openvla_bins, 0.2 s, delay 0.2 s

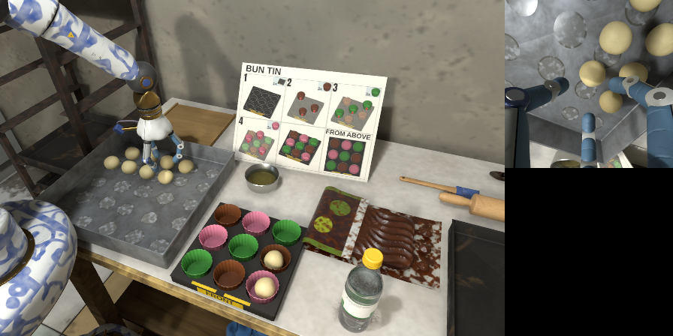R -255 -24 998, 3 77 64, 36 -61 71, 54, tips 0 -35 147, 30 18 146, -30 17 146. Base. Camera 706, -3 -76 -64

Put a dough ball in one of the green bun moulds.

128 128 128 128 128 128 97 128 128 128 128 128 128 128 128 128 128 128 128
